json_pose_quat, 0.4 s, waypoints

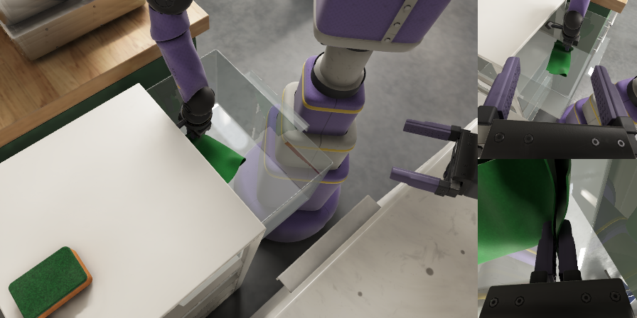R 125 -332 695, -12 -17 -98, -58 -79 21, 3. L 329 6 1067, -32 -91 -26, -94 34 -1, 68. Camera 559 -212 1464, -44 0 -90, -9 100 5
{"right": {"position": [0.125, -0.332, 0.695], "rotation": [0.098, 0.946, -0.308, -0.032], "gripper": 0.003}, "left": {"position": [0.329, 0.006, 1.067], "rotation": [0.495, 0.455, -0.651, 0.352], "gripper": 0.068}}

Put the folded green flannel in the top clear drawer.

{"right": {"position": [0.128, -0.333, 0.695], "rotation": [0.095, 0.929, -0.355, -0.038], "gripper": 0.000}}
